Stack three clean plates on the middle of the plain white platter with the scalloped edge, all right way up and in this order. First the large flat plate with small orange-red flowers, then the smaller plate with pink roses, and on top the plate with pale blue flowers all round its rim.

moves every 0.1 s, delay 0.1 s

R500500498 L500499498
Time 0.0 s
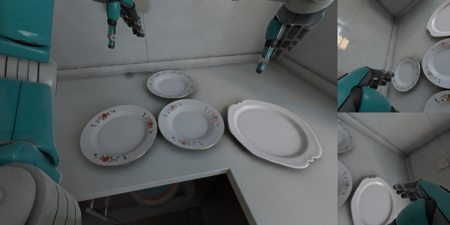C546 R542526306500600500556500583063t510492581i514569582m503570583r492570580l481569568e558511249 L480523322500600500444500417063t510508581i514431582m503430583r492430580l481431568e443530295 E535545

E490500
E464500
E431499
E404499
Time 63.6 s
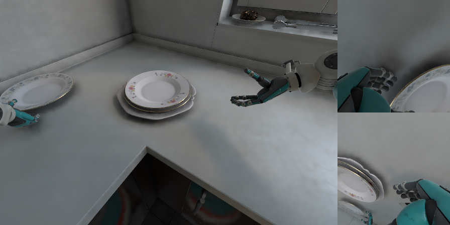C546 R547551324408493538485597480063t510492581i514569582m503570583r492570580l481569568e587541261 L392571321454514588494401513044t510496582i514442582m503442583r492442581l482442572e419550243 E488545

L497501503
L497501504
L497500505
L496500505
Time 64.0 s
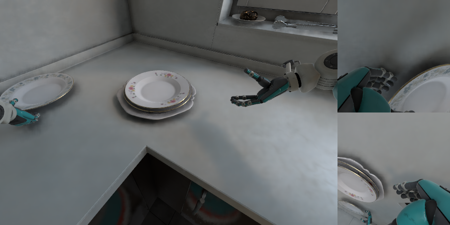C546 R547551324408493538485597480063t510492581i514569582m503570583r492570580l481569568e587541261 L391572323455514588494401513044t510496582i514442582m503443583r492442581l482442572e420550245 E488545

L495500506m500499500
L495500507
L496499507501500500500m500498500
L497499506
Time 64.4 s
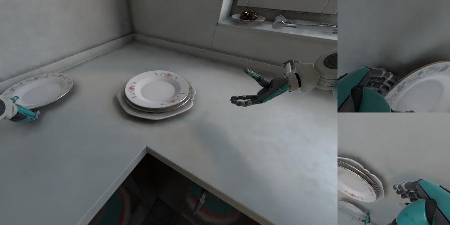C546 R547551324408493538485597480063t510492581i514569582m503570583r492570580l481569568e587541261 L389572326455514588494401513044t510496582i514442582m503443583r492442581l482442572e423548250 E488545

L497500504
L498500503
hold
hold
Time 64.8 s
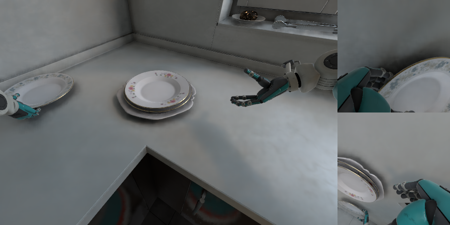C546 R547551324408493538485597480063t510492581i514569582m503570583r492570580l481569568e587541261 L387572329455514588494401513044t510496582i514442582m503442583r492442581l482442572e426546255 E488545

hold
Lt500495500i500506500m500504500r500504500l500503500
Lm500505500l500505500
L501500499t500495500i500506500m500505500r500505500
L501500499t500495500i500499500m500499500r500499500l500504500
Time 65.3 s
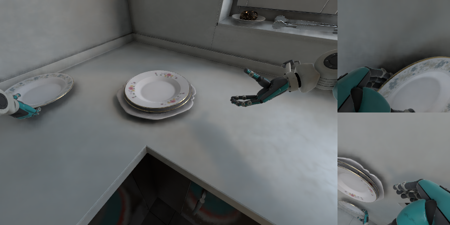C546 R547551324408493538485597480063t510492581i514569582m503570583r492570580l481569568e587541261 L387572329455514588494401513038t510493582i514446583m503445583r492444581l482445572e426546255 E488545

Lt500496500l500505500
L500499498501500501500t500496500l500505500
Lt500496500l500499500
L500500498t500496500
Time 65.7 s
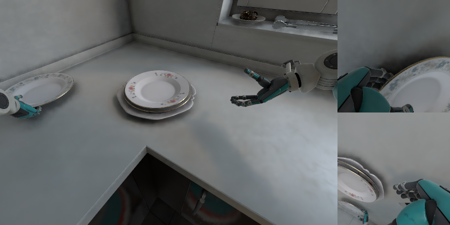C546 R547551324408493538485597480063t510492581i514569582m503570583r492570580l481569568e587541261 L387572330455514588494401512033t510488582i514445583m503445583r492444581l481449572e427546256 E488545

L500499499500500501500t500496500
Lt500496500
Lt500496500
Lt500496500
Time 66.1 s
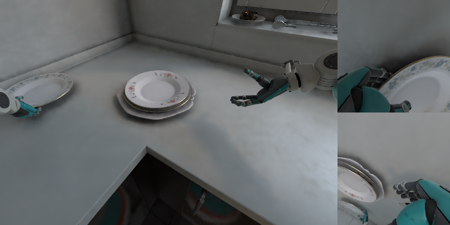C546 R547551324408493538485597480063t510492581i514569582m503570583r492570580l481569568e587541261 L387572330454513588496401513030t510483582i514444583m503444583r492443581l482446572e428546256 E488545

L500500498t500497500
L500501498501500501500t500497500
Lt500496500
Lt500496500
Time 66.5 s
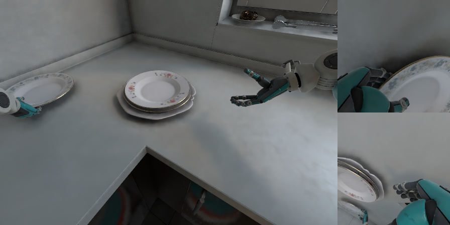C546 R547551324408493538485597480063t510492581i514569582m503570583r492570580l481569568e586541261 L387572331454513588496401512025t510479582i514444583m503444583r492443581l482446572e428546257 E488545

Lt500496500
Lt500496500
Lt500496500
Lt500495500i500501500m500501499
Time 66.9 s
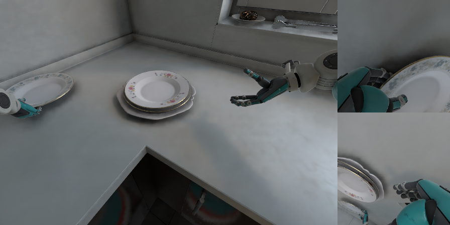C546 R547551324408493538485597480063t510492581i514569582m503570583r492570580l481569568e586541261 L387572331454513588496401512020t510475582i514444583m503444583r492443581l482446572e428546257 E488545

Lt501489495i500507500m500504499r500501500
Lt503477485i500515498m500508498r500503499l500502500
Lt506471473i499522495m500512497r500506499l500503500
Lt505478478i499520494m500510497r500506499
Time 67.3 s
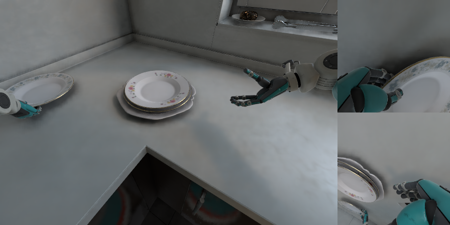C546 R547551324408493538485597480063t510492581i514569582m503570583r492570580l481569568e586541261 L387572330454513588496401513003t511462578i514450582m503448582r492445580l482447572e428546257 E488545

Lt504480481i499522492m500512496r500506499l500503500
Lt504481482i500523492r500506499l500503500
Lt505479481r500505500
L501498498502500501500t506478480l500503500
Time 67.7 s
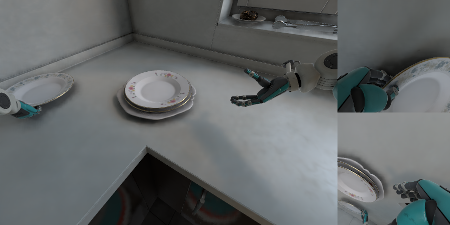C546 R547551324408493538485597480063t510492581i514569582m503570583r492570580l481569568e587541261 L387572330454513588496401513000t510460576i512451582m502450582r492449580l482451572e428546257 E488545

L502498497503500501500t506477479m501511497
L501498495504500501500t506476478r501505499
L501498494505501502500
L502497495505501502500t505475476m501512496l500502500
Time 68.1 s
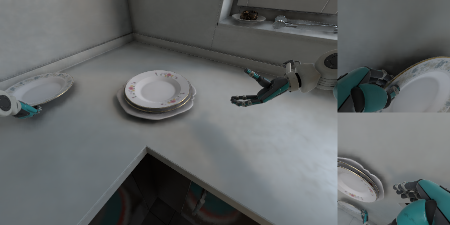C546 R547551323408493538485597480063t510492581i514569582m503570583r492570580l481569568e587540260 L387572330454510588498401510000t511460577i513451582m502450582r492450580l481452572e426547254 E488545

L502496495505501502500
L502495495506501502500
L502495495506501502500
L502495494506501503500t505474474m500512496r500504499
